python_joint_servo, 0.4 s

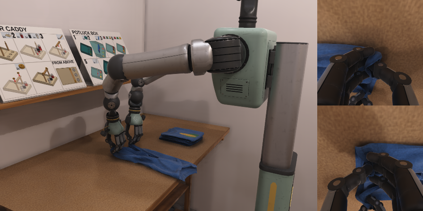R joints 84 13 -113 69 -58 7 -32, 592 -57 846, -1 14 -99, -100 0 1, 0, tips 0 -5 142, 23 3 144, 0 12 147, -23 4 144. L joints 81 15 -108 66 -61 5 -37, 602 72 844, 0 -14 -99, 100 0 0, 0, tips 0 3 142, 23 -2 144, 0 -12 148, -23 -1 144. Torso joints 807. Base. Camera -178 1139 1363, 45 -86 -22, -88 -47 4
right.servo_j([1.466, 0.235, -1.976, 1.203, -1.013, 0.130, -0.561])
right.gripper.move(0.000)
right.move_thumb(0.000, -0.005, 0.142)
right.move_index(0.023, 0.003, 0.144)
right.move_middle(0.000, 0.012, 0.147)
right.move_ring(-0.023, 0.004, 0.144)
left.servo_j([1.418, 0.262, -1.888, 1.155, -1.073, 0.082, -0.650])
left.gripper.move(0.000)
left.move_thumb(0.000, 0.003, 0.142)
left.move_index(0.023, -0.002, 0.144)
left.move_middle(0.000, -0.012, 0.148)
left.move_ring(-0.023, -0.001, 0.144)
torso.move(0.807)
base.move(0.000, 0.000, 0.000)

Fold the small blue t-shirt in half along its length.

right.servo_j([1.472, 0.266, -1.968, 1.253, -1.006, 0.099, -0.542])
right.move_thumb(0.000, 0.001, 0.139)
right.move_index(0.023, 0.004, 0.144)
right.move_middle(0.000, 0.004, 0.144)
left.servo_j([1.428, 0.317, -1.885, 1.222, -1.069, 0.053, -0.646])
left.move_thumb(0.000, -0.003, 0.139)
left.move_index(0.023, -0.001, 0.144)
left.move_middle(0.000, -0.001, 0.144)
left.move_ring(-0.023, 0.000, 0.144)
